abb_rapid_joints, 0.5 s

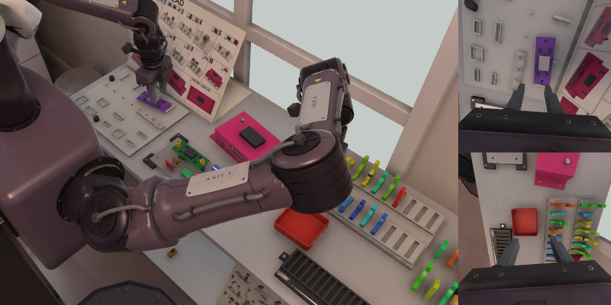R joints 127 44 -136 92 -70 25 -146, 524 -310 203, 0 1 -100, 99 13 0, 60. L joints 105 44 -124 93 -65 9 58, 510 260 84, 0 0 -100, 99 17 0, 38. Torso joints 814. Base. Camera -72 -594 1038, 46 44 -77, 69 -73 0
T_ROB_R: MoveAbsJ [127.2,44.2,-136.1,92.5,-70.2,24.9,-145.5], vmax, fine, tool0;
T_ROB_R: g_MoveTo 60.3;
T_ROB_L: MoveAbsJ [104.5,43.7,-124.1,93.0,-65.3,9.1,58.1], vmax, fine, tool0;
T_ROB_L: g_MoveTo 38.1;
Set_torso [814.5];
Set_base [0.0,0.0,0.0];

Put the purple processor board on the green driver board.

T_ROB_R: MoveAbsJ [127.3,44.3,-136.1,92.6,-70.3,24.9,-145.5], vmax, fine, tool0;
T_ROB_L: MoveAbsJ [99.5,45.8,-124.3,85.1,-63.4,8.4,50.7], vmax, fine, tool0;
T_ROB_L: g_MoveTo 38.7;
Set_base [-0.1,0.2,0.0];
